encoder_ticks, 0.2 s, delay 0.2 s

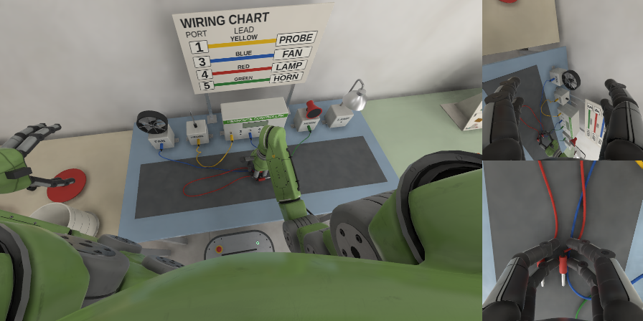R joints -6 -5 10 104 137 139 131, 412 -118 20, -2 18 -98, 100 9 0, 9, tips 18 -11 147, 18 14 147, -18 14 147, -18 -13 147. L joints 63 -20 72 93 160 157 -108, 396 439 349, 70 -11 -71, 69 -15 71, 126, tips 18 74 147, 18 -74 147, -18 -74 147, -18 74 147. Torso joints 751. Base. Head -9 63. Camera 94 -8 775, 45 -7 -89, -15 -99 0
1981,1993,2164,3227,3610,3634,3534,9,18,-11,147,18,14,147,-18,14,147,-18,-13,147,2761,1817,2863,3106,3873,3838,815,126,18,74,147,18,-74,147,-18,-74,147,-18,74,147,751,0,0,2048,1951,2764

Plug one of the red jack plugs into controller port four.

1981,1993,2164,3226,3610,3634,3534,0,18,-1,147,18,6,147,-18,14,146,-18,-12,147,2760,1817,2863,3106,3873,3838,815,126,18,74,147,18,-74,147,-18,-74,147,-18,74,147,750,0,0,2048,1951,2764
